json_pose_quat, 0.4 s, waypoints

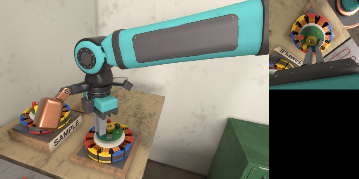R 495 98 98, 0 0 -100, -96 26 0, 12. Base. Camera 215 364 408, 49 -77 -42, -83 -56 6
{"arm": {"position": [0.495, 0.098, 0.098], "rotation": [0.002, 0.607, -0.795, 0.000], "gripper": 0.012}, "base": [0.000, 0.000, 0.000]}

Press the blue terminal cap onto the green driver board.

{"arm": {"position": [0.495, 0.097, 0.091], "rotation": [0.001, 0.607, -0.795, 0.000], "gripper": 0.000}}
